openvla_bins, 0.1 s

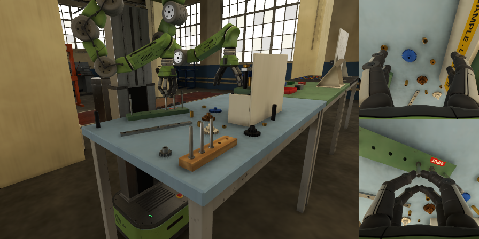R -58 -128 1023, 2 96 28, 70 -21 68, 4, tips 18 -11 146, 18 9 147, -18 5 145, -18 -5 145. L 261 -190 1053, 3 96 27, 72 17 -68, 126, tips 18 74 147, 18 -74 147, -18 -74 147, -18 74 147. Base. Camera 1118, -3 -96 -27

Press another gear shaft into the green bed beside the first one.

128 130 128 128 128 128 0 128 128 128 128 128 128 128 128 128 128 128 128 128 128 128 128 128 128 255 128 128 128 128 128 128 128 128 128 128 128 128 128 128 128
